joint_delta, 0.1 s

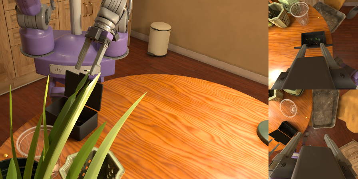R joints 6 26 61 1 81 -7, 529 -236 360, 0 0 -100, 0 -100 0, 80. L joints -6 -20 114 25 50 -44, 356 58 187, 49 -38 -78, -62 -79 0, 49. Torso joints 262. Camera 1129 85 600, -83 15 -53, 13 99 9

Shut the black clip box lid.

L492522525493497510500
